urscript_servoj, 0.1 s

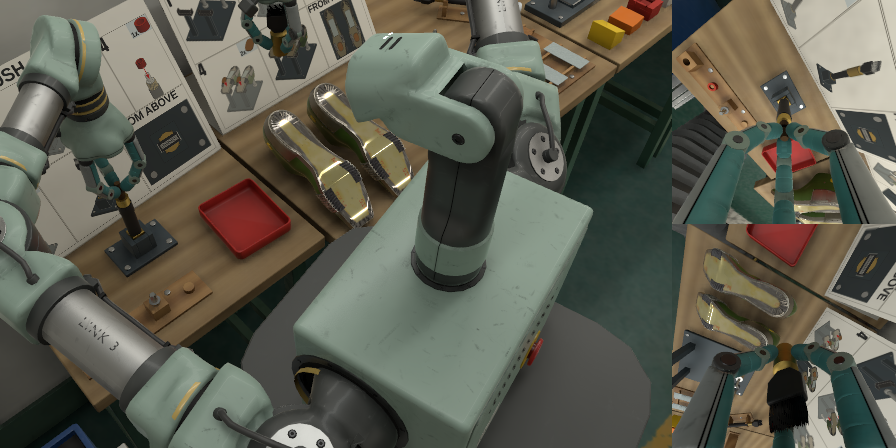R joints 131 50 -123 92 -100 109 -164, 495 -345 240, 0 0 -100, 96 -28 1, 21, tips 0 -16 147, 15 9 146, -18 10 147. L joints 97 6 -86 70 -126 120 11, 554 -15 161, 0 0 -100, 97 -23 0, 6, tips 0 12 146, 9 -5 147, -9 -5 147. Torso joints 339. Base. Camera -93 349 895, 36 -51 -78, -83 -56 -1
servoj([2.2845, 0.8668, -2.1427, 1.6089, -1.7522, 1.8966, -2.8595]) # right
rq_move(218) # right
set_thumb([0.000, -0.016, 0.147]) # right
set_index([0.015, 0.009, 0.146]) # right
set_middle([-0.018, 0.010, 0.147]) # right
servoj([1.7015, 0.0976, -1.4975, 1.2159, -2.1958, 2.0906, 0.1875]) # left
rq_move(244) # left
set_thumb([0.000, 0.012, 0.146]) # left
set_index([0.009, -0.005, 0.147]) # left
set_middle([-0.009, -0.005, 0.147]) # left
set_torso([0.339])
set_base([0.000, 0.000, 0.0000])

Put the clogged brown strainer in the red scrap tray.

rq_move(244) # right
set_thumb([-0.001, -0.014, 0.146]) # right
set_index([0.009, 0.009, 0.144]) # right
set_middle([-0.008, 0.006, 0.143]) # right
servoj([1.7248, 0.0948, -1.4989, 1.2023, -2.1833, 2.1053, 0.1711]) # left
rq_move(255) # left
set_thumb([0.000, 0.008, 0.145]) # left
set_index([0.003, -0.002, 0.143]) # left
set_middle([-0.003, -0.002, 0.143]) # left
